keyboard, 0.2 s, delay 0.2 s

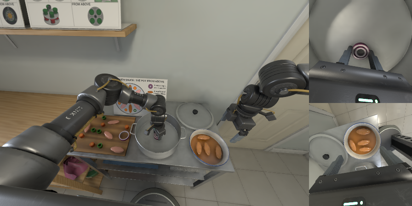R 358 439 272, 0 100 0, -12 0 -99, 110. L 20 643 350, 0 100 0, -51 1 86, 49. Base. Camera 665, 0 70 72, 100 0 0

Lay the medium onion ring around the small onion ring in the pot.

L> r1 z15
